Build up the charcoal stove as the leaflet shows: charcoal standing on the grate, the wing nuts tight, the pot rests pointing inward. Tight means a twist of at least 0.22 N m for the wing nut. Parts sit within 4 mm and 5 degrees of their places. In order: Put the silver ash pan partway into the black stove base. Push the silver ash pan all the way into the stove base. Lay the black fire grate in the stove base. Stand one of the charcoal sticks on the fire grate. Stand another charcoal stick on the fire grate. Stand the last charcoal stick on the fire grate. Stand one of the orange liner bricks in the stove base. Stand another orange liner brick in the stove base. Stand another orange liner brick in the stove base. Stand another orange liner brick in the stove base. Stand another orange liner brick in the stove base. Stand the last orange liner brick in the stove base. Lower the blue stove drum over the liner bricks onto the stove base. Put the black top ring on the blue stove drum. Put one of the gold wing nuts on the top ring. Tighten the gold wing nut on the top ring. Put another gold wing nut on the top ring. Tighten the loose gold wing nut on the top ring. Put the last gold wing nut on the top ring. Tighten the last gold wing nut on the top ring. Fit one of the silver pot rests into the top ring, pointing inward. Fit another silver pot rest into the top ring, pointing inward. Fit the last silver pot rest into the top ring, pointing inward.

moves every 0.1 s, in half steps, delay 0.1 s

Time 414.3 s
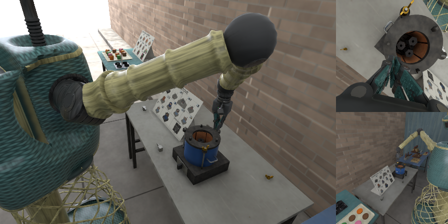C532 R570650468500600500418500557003e547522373

hold
hold
hold
hold
R508500516
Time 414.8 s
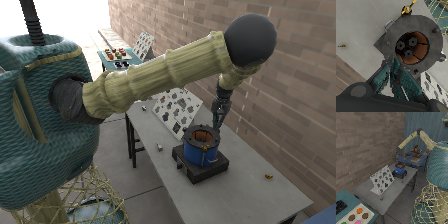C532 R569650468500600500416500554003e547522373

R518502534500498498500
R521504544
R521506542
R514512526
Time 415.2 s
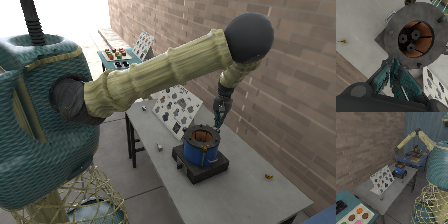C532 R574651477500600499415501553003e549523383

R506518510
R500518502
R498516502
R498514502e506512498
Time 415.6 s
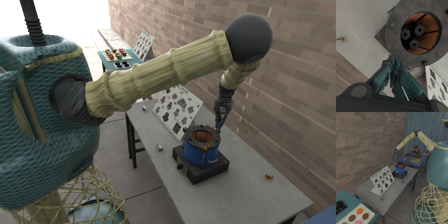C532 R575655478500600500415501553003e550524385

R500518502e508516496
Re504510498
hold
hold
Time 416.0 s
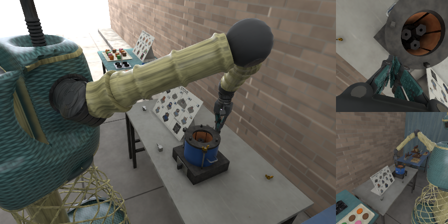C532 R575657477500600500415500553003e551526386

R500500504
R500500504502508500500
R500500504502546500500
R500500504502586500500
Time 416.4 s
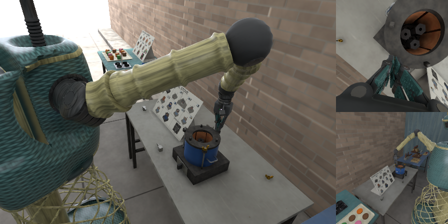C532 R575657477500600500419500559003e551526386

R500500502502606500500
R500500502500612498500e479458544
R500500502500614498500
R500500502500614500500
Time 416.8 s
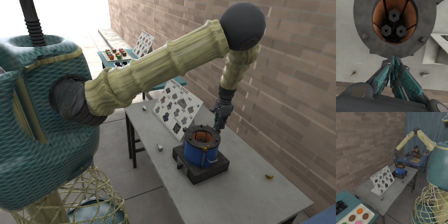C532 R575657477500600501496499600003e547516396

R500500502500614500500
R498500500500616500500
R498500500500618500500
R498500500498618500500
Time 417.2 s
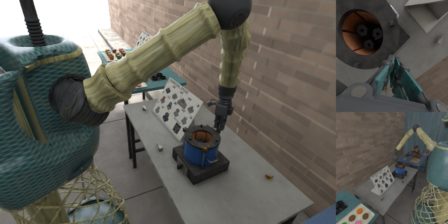C532 R575657477501600501567499575003e541508406

R498500502500618502500
R498500502500616502500
R498500500500618500500
R496500502500618500500
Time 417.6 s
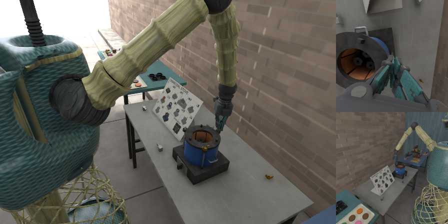C532 R575657477500600501600500495003e533500423

R496500502500618500500e463486571
R496500502500616500500
R496500502500616500500
R496500504500618500500
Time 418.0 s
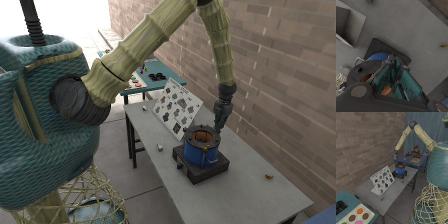C532 R575657477500600501558500419003e524497439

R496500504500618502500
R496500504500616502500
R496500504500618500500
R496500504500618502500
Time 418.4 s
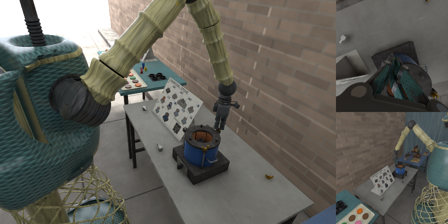C532 R575657477501600501462501408003e513497458

R498500504500616502500
R498500504500616502500
R498500504502616502500
R498500504502616500500
